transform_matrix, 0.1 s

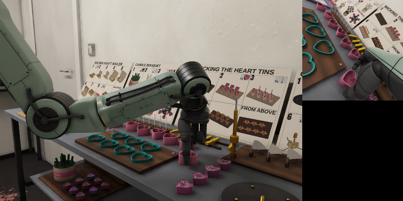R 568 -285 32, 0 0 -100, 86 51 0, 41, tips 20 15 149, 20 97 150, 8 53 90, -13 48 80. Base. Camera -26 -736 329, 68 71 -19, 72 -70 0
matrix: -0.509 0.861 -0.003 0.568 0.861 0.509 0.000 -0.285 0.002 -0.002 -1.000 0.032; gripper: 0.041; thumb: 0.020 0.015 0.149; index: 0.020 0.097 0.150; middle: 0.008 0.053 0.090; ring: -0.013 0.048 0.080
base: 0.000 0.000 0.000

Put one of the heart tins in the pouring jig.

matrix: -0.516 0.856 -0.003 0.566 0.856 0.517 0.001 -0.283 0.002 -0.002 -1.000 0.031; gripper: 0.039; thumb: 0.020 0.016 0.149; index: 0.020 0.096 0.150; middle: 0.008 0.053 0.089; ring: -0.013 0.049 0.080
